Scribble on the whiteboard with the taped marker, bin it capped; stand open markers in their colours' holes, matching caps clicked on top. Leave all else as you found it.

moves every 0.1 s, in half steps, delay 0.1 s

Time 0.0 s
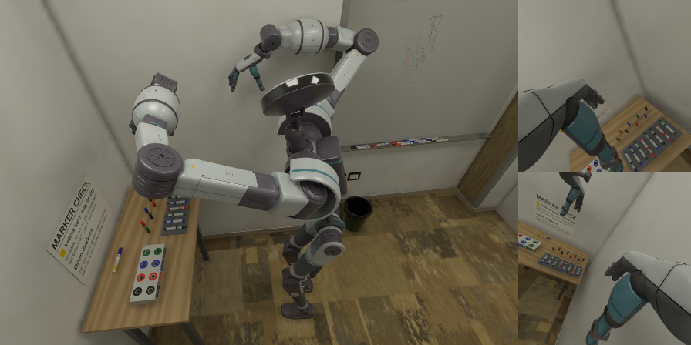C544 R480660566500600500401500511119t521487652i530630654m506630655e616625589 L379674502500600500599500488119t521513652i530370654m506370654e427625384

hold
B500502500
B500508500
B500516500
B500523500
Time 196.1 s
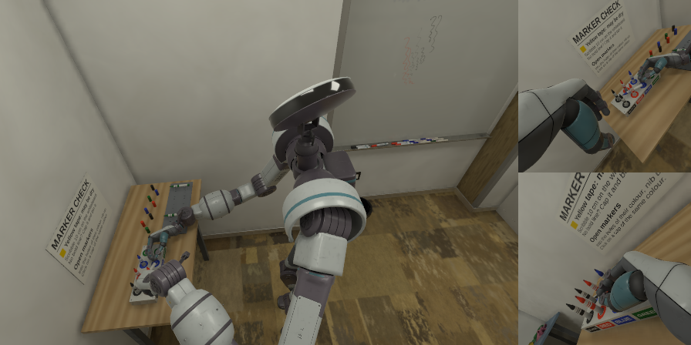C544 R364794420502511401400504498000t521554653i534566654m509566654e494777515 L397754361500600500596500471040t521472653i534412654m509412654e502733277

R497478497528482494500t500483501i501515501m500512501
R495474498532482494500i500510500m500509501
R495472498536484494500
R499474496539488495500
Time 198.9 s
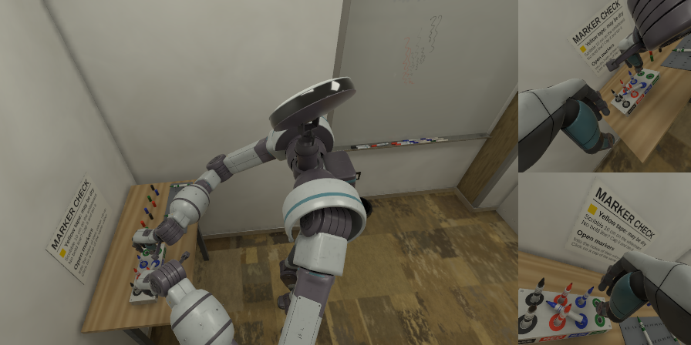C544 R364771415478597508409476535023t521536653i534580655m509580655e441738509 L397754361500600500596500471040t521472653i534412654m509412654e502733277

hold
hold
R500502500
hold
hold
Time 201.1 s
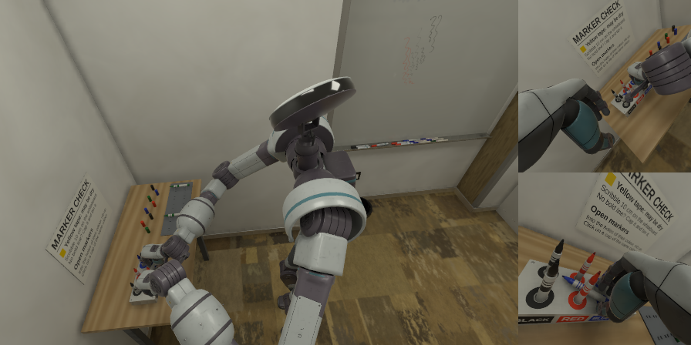C544 R363798413478597508409477535023t521536653i534580655m509580655e448748505 L397754361500600500596500471040t521472653i534412654m509412654e502733277

hold
hold
Rt500503500i500497500m500496500
Rt500504500i500495500m500495500
Rm500495500
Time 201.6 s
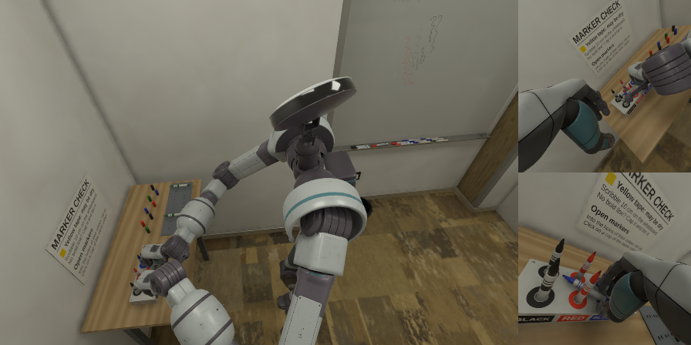C544 R363799413478597508409477535021t521537653i534579655m509579655e448748505 L397754361500600500596500471040t521472653i534412654m509412654e502733277

R498502501t500503500i500495500m500495500
Rt500503500i500495500m500495500
Rt500503500i500495500m500495500
Rt500503501i499500500m500500499
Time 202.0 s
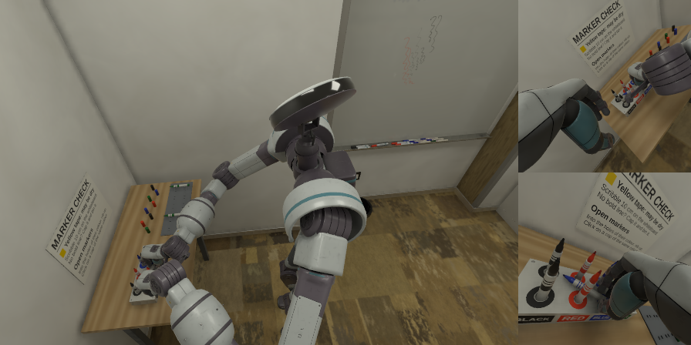C544 R363799413478597508409477535010t522542653i534573655m509573655e448748505 L397754361500600500596500471040t521472653i534412654m509412654e502733277

Rt500499500i500499499m500499499
Rt500502499i500498499m500498499
Rt500504498i500495499m500496499
Ri499496499
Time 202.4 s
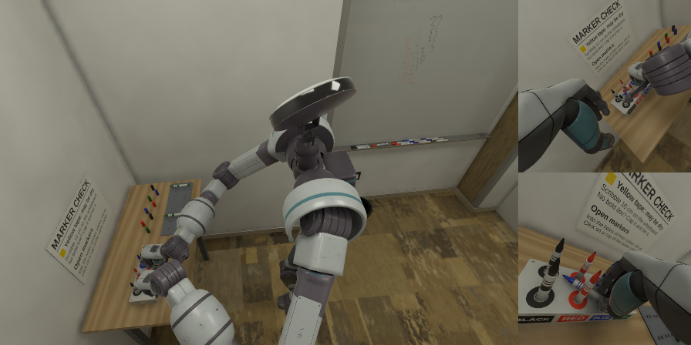C544 R363799413478597508409477535008t521543653i534572654m509571654e448748505 L397754361500600500596500471040t521472653i534412654m509412654e502733277

hold
hold
hold
Ri500498500
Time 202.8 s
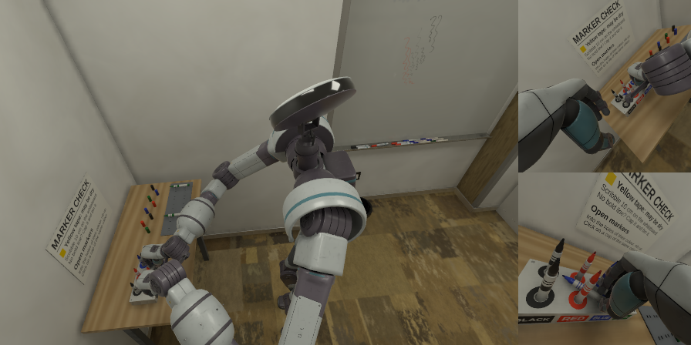C544 R363799413478597508409476535006t521544653i533570654m509570654e448748505 L397754361500600500596500471040t521472653i534412654m509412654e502733277

hold
hold
R503500512
R503498525
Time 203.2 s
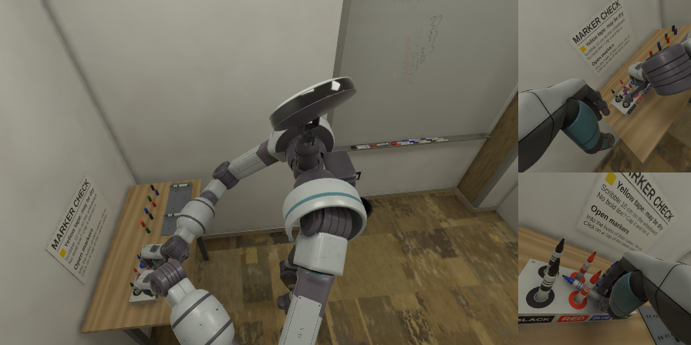C544 R363799413478597508409476535005t521544653i534570655m509570654e448748505 L397754361500600500596500471040t521472653i534412654m509412654e502733277

R505498541
R508500553t501504499i499497499e513494549
R509502557e514492552
R510502552e515492550
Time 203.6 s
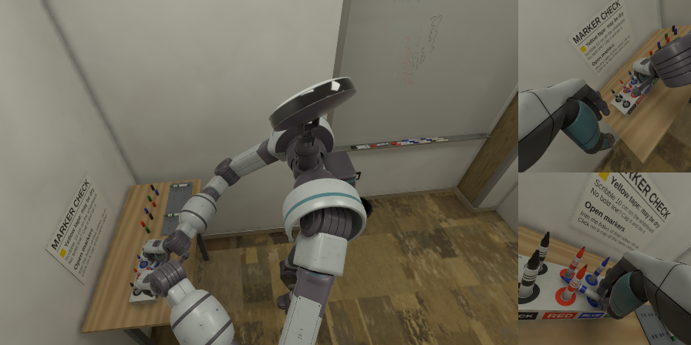C544 R364798421478597508409476535003t522546652i533569654m509569654e450747513 L397754361500600500596500471040t521472653i534412654m509412654e502733277

R507502540
R504502526
R503502512t500502500
hold
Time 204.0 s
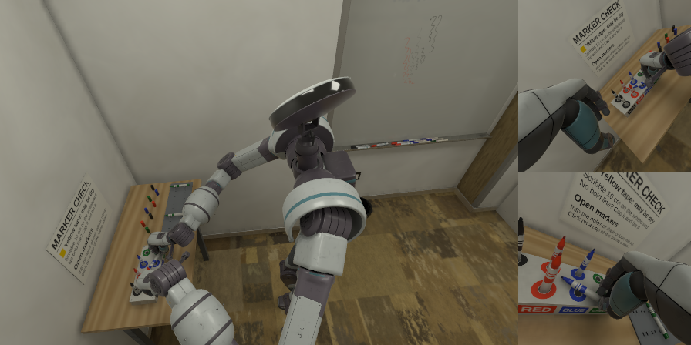C544 R366798430478597508409476535002t522546652i533569654m509569654e453746521 L397754361500600500596500471040t521472653i534412654m509412654e502733277

R501502502m500498500
Rt500503499
Rt500502500
Rt500501500i500499500m500500499
